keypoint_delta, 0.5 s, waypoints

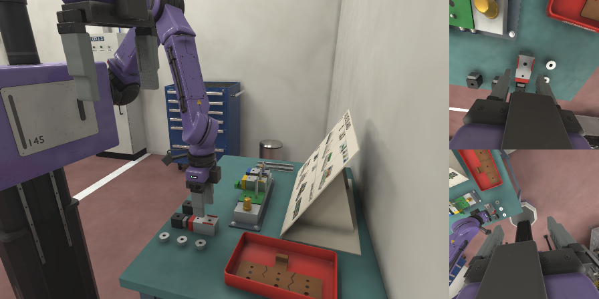R -138 43 369, 0 100 0, -47 0 -88, 94. L -63 390 620, -1 100 1, -31 1 -95, 54. Base. Camera 468, -1 35 94, 100 2 0

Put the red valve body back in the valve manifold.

R500500500 L498552501502500497502501497 B500500500
